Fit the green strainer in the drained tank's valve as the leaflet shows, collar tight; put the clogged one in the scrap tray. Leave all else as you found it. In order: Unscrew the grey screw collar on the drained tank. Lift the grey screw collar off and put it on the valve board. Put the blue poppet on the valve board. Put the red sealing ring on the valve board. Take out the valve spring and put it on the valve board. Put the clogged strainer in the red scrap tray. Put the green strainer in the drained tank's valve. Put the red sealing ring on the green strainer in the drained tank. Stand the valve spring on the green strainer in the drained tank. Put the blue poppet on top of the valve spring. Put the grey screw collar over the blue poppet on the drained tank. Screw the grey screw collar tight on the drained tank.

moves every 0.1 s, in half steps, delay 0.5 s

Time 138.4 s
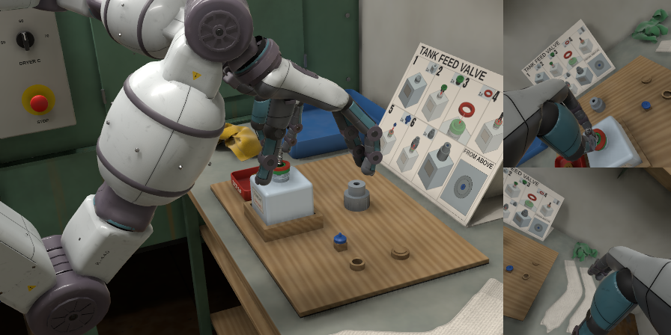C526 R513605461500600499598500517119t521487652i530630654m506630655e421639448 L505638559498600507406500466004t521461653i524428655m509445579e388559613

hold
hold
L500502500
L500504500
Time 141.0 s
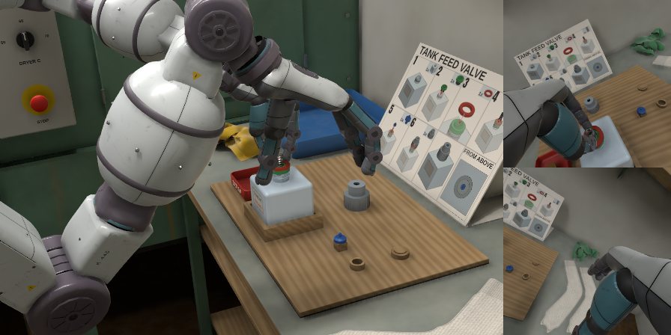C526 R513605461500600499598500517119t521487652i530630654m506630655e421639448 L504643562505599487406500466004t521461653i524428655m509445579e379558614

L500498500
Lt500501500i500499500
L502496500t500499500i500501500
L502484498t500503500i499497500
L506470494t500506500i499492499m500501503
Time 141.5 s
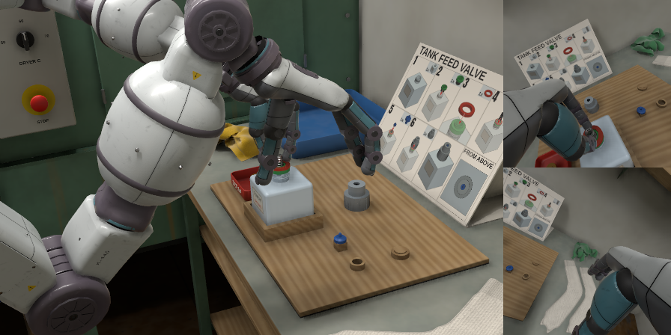C526 R513605461500600499598500517119t521487652i530630654m506630655e421639448 L504644561505599487406500466005t521462653i524427655m509445579e379558614

L521472475502500500500t500510500i498488499m500500505
L541484452504500502500i499489500m500503507
L558496433506500504500m500500508e587526481
L568504422506502504500t501500500e601528473
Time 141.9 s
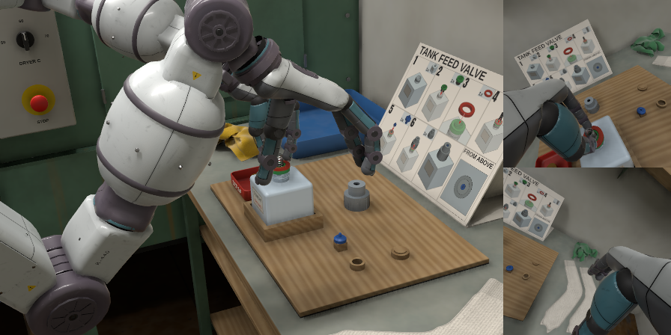C526 R513605461500600499598500517119t521487652i530630654m506630655e421639448 L504643561505599487406500466006t521462653i524427655m509445579e379558614

L568518420508502504500m500499505e604536464
L564534424508500502500t500499500e600542459
L555554435508500502500m500500503e588544457
L543566448508502502500
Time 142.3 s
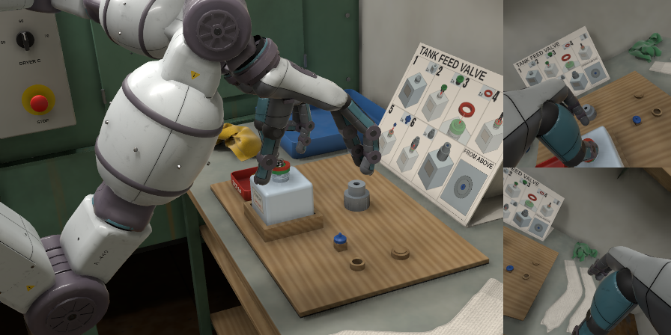C526 R513605461500600499598500517119t521487652i530630654m506630655e421639448 L510638554505599489406501466021t521472653i523414655m509447585e384559613

L530572462506502502500
L519572477506500500500m500500501
L509564487504500500500
L504554494e513520485
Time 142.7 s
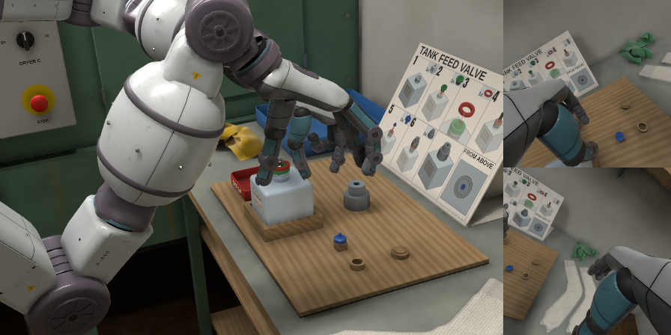C526 R513606461500600499598500517119t521487652i530630654m506630655e421640448 L524643538502600494406500466022t522471653i523413655m509446591e406567606

L502542498502500500500
L500530500
L500518500
L500506500
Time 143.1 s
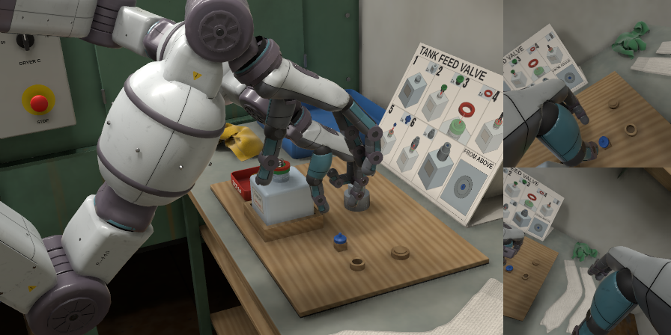C526 R514605461500600499598500517119t521487652i530630654m506630655e421640448 L530658531500600499406500467022t521471653i523413655m509446593e418576598

hold
hold
L500508500
L500518502
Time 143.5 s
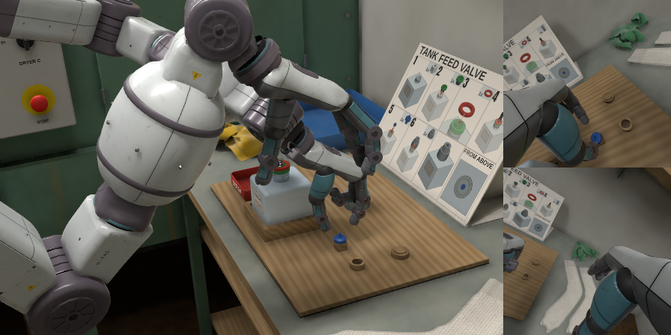C526 R513605461500600499598500517119t521487652i530630654m506630655e421639448 L531667530500600500406500467022t521471653i523413655m509446593e420580595

L500526502
L500526500
L500522500
L500520500
L500516500
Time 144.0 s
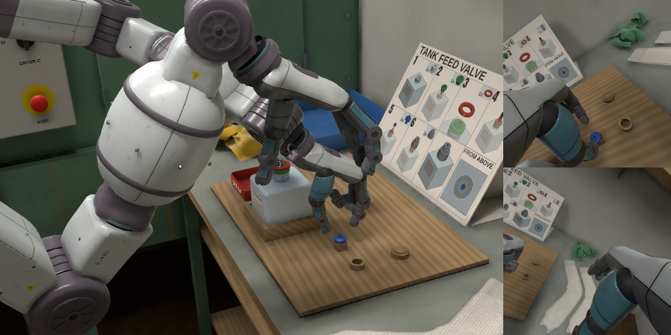C526 R513605461500600499598500517119t521487652i530630654m506630655e421639448 L531667530500600500406500467022t521471653i523413655m509446593e420581595

L498512500
hold
hold
Lt500499500i500503500
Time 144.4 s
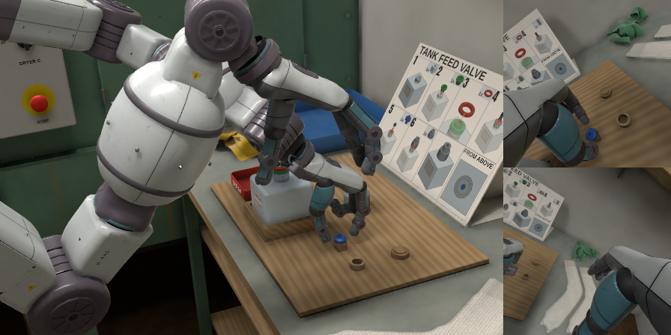C526 R513605461500600499598500517119t521487652i530630654m506630655e421639448 L531673531500600500406500467022t521471653i523413655m509446593e420583594

Lt500495500i500506500
hold
Lt500496500i501506500
Lt500496500i501506500
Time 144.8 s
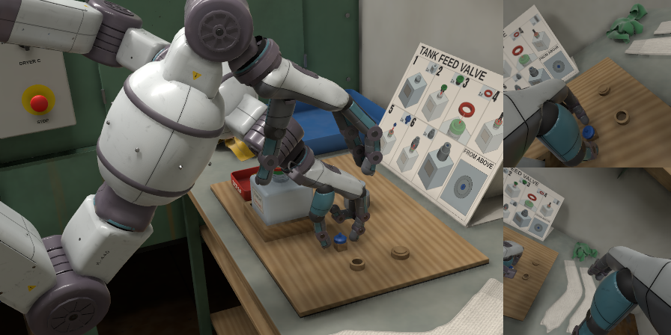C526 R513605461500600499598500517119t521487652i530630654m506630655e421639448 L531675531500600500406500467022t521471653i523413655m509446593e420584593

Li501506500
Lt500496500i501506500
Lt500499500i500502499
Lt500496499i500505498m500500498
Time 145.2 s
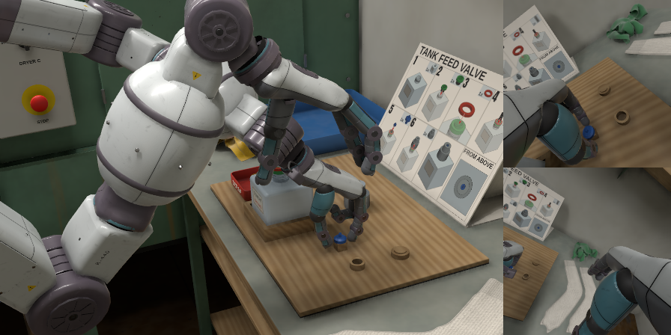C526 R513605461500600499598500517119t521487652i530630654m506630655e421639448 L531675531500600500406500467015t521468653i523418655m509446593e420584593

Lt501492498i501508497m500501496
Lt501491498i502509498
Lt500491498i501509498m500500496
Lm500500496
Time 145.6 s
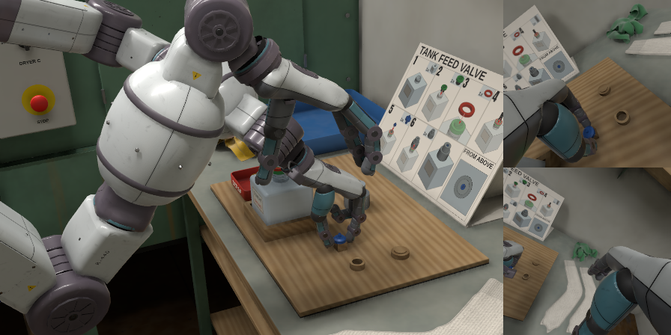C526 R513605461500600499598500517119t521487652i530630654m506630655e421639448 L531675531500600500406500467010t522465653i524423656m509446593e420584593

Li501509497m500500496
Lt501491498m500500496
L500498500
L500484500m500500496
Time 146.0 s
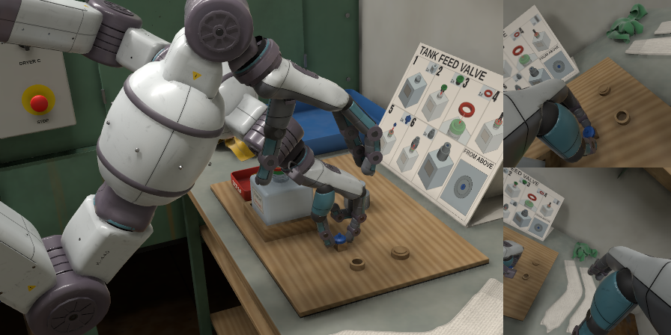C526 R513605461500600499598500517119t521487652i530630654m506630655e421639448 L531675531500600500406500467008t522464653i524424655m509447590e420584593

L500466500e502480508
L500448500m500499497e501470512
L498436502e497468514
L494420506e489464521
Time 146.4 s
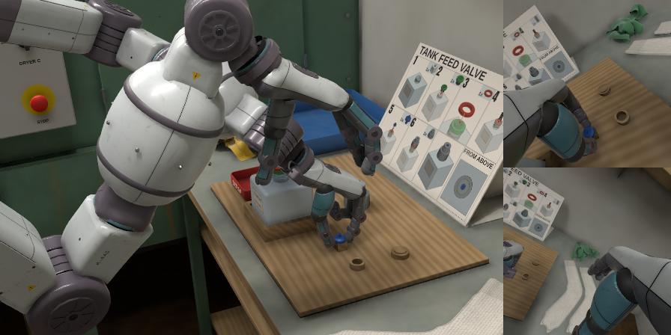C526 R513605461500600499598500517119t521487652i530630654m506630655e421639448 L531675531500600500406500467008t521464653i524424655m509446585e420584593

L487414515m500499499e481460525
L479412523e472454530
L470414534e462452532
L458426546
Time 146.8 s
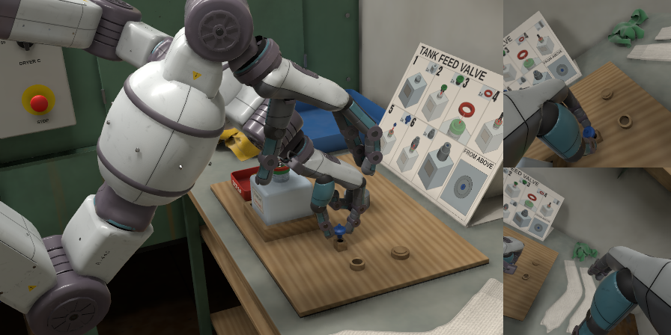C526 R513605461500600499598500517119t521487652i530630654m506630655e421639448 L531669531500600500406500467008t521464653i524424655m509446581e420581595

L451442555
L445462561
L445478563
L449490559
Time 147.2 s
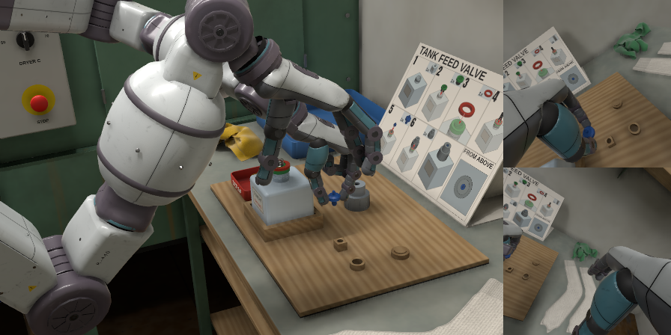C526 R514605461500600499598500517119t521487652i530630654m506630655e421639448 L528651534501600500406501467009t521464653i524424655m509445579e416572600

L455496551
L462500542e451476515
L470502536
L477502527
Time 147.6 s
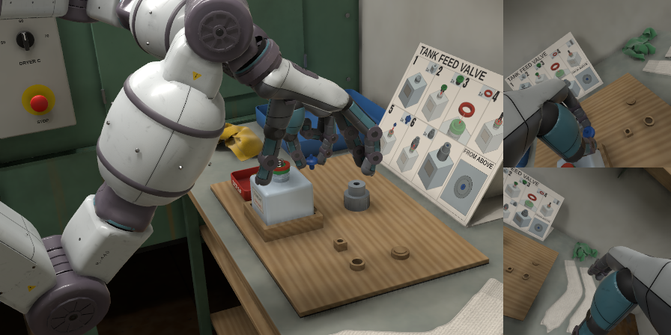C526 R513605461500600499598500517119t521487652i530630654m506630655e421639448 L518638545501600500406501467009t521464653i524424655m509444579e402564608

L483504519
L491502511
hold
hold
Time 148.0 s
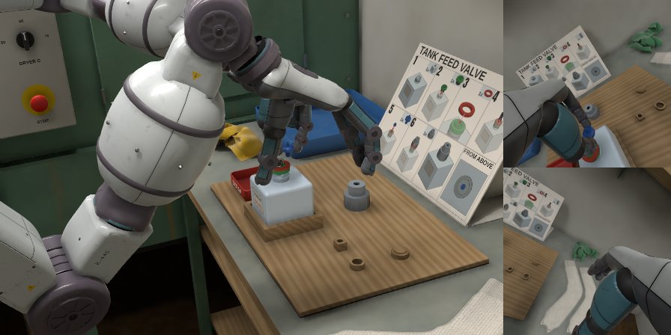C526 R513605461500600499598500517119t521487652i530630654m506630655e421640448 L508636556500600500406500467009t521464653i524424655m509444579e388559613

hold
L502504502
L504510502
L504514502
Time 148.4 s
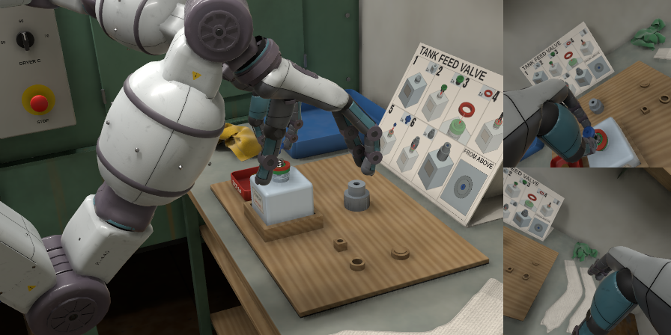C526 R513605461500600499598500517119t521487652i530630654m506630655e421640448 L504637561500600500406500467009t521464653i524424655m509444579e383557614

L502516500
L500516500
L498516500
L500514500
L500514500
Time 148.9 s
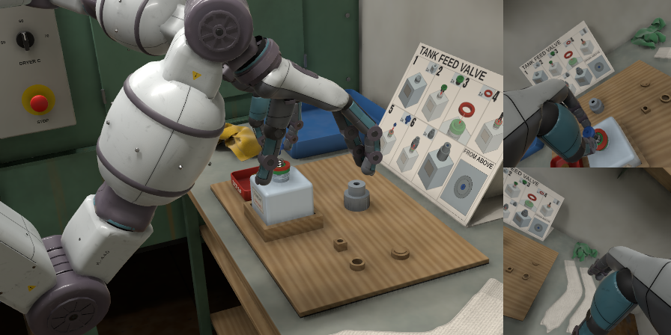C526 R513605461500600499598500517119t521487652i530630654m506630655e421639448 L504638561500600500406500467009t521464653i524424655m509444579e383557614

L500510502
L500506502
L500504500t502490498i501508498
hold
